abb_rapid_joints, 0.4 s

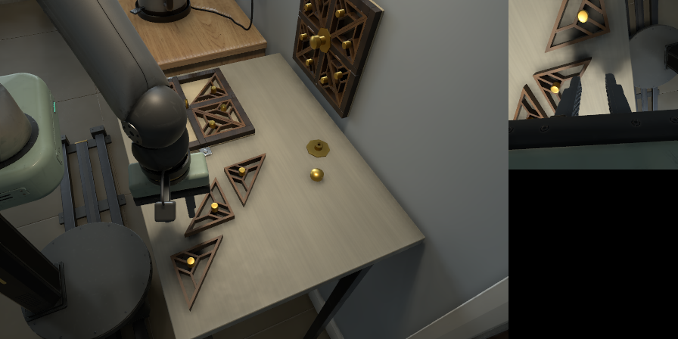R joints 26 24 -22 125 15 34 40, 328 -280 886, 0 1 -100, -99 15 0, 30. Torso joints 505. Camera 309 -608 1403, 27 56 -79, 92 -39 4
MoveAbsJ [25.6,23.6,-21.5,125.4,15.4,33.9,40.4], vmax, fine, tool0;
g_MoveTo 30.2;
Set_torso [505.4];

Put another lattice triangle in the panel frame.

MoveAbsJ [34.2,30.5,-20.6,116.7,18.1,35.8,33.0], vmax, fine, tool0;
